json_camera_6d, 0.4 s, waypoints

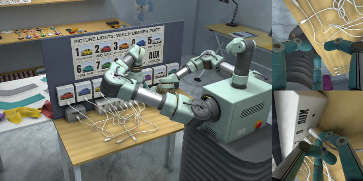R 72 66 1770, -46 47 75, 23 88 -41, 19, tips 0 28 101, 9 8 148, -9 8 148. L -2 31 1428, -1 88 47, -52 -40 76, 28, tips 0 23 133, 19 -11 133, -18 -11 132. Base. Camera 924, 0 -88 -47
{"right": {"position": [0.072, 0.066, 1.770], "rotation": [0.856, 0.016, 0.517, 0.228, 0.885, -0.406], "gripper": 0.019, "thumb": [0.000, 0.028, 0.101], "index": [0.009, 0.008, 0.148], "middle": [-0.009, 0.008, 0.148]}, "left": {"position": [-0.002, 0.031, 1.428], "rotation": [-0.857, 0.236, -0.459, -0.516, -0.401, 0.757], "gripper": 0.028, "thumb": [0.000, 0.023, 0.133], "index": [0.019, -0.011, 0.133], "middle": [-0.018, -0.011, 0.132]}, "base": [0.000, 0.000, 0.000]}

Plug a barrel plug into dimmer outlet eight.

{"right": {"position": [0.072, 0.065, 1.772], "rotation": [0.859, 0.022, 0.512, 0.215, 0.891, -0.399], "gripper": 0.002, "thumb": [0.000, 0.028, 0.101], "index": [-0.002, 0.000, 0.143], "middle": [0.003, 0.000, 0.142]}, "left": {"position": [-0.002, 0.031, 1.429], "rotation": [-0.857, 0.236, -0.458, -0.516, -0.401, 0.757], "gripper": 0.029, "thumb": [0.000, 0.022, 0.133], "index": [0.019, -0.011, 0.133], "middle": [-0.018, -0.011, 0.131]}, "base": [0.000, -0.001, 0.000]}
